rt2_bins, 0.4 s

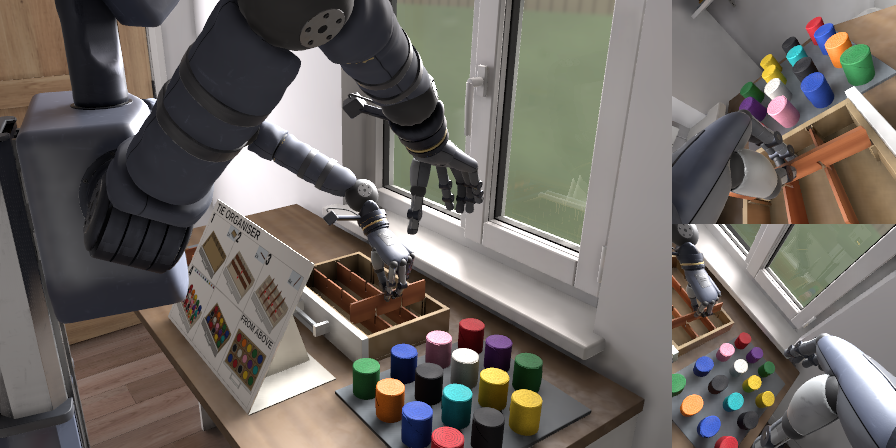R 491 -146 407, 0 0 -100, 87 50 0, 96, tips 15 -12 123, 21 106 124, 4 106 125, -13 107 122, -28 104 102. L 569 166 101, -1 -9 -100, -27 96 -8, 0, tips 15 -40 124, 24 -51 126, 7 -53 124, -10 -43 56, -22 -42 51. Camera 47 -913 753, 32 87 -38, 93 -36 -2

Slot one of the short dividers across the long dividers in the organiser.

0 128 128 128 128 128 128 0 128 128 128 128 128 128 128 128 128 128 128 128 128 128 128 127 128 118 128 128 128 254 128 128 128 128 128 128 128 128 128 128 128 128 128 128 128
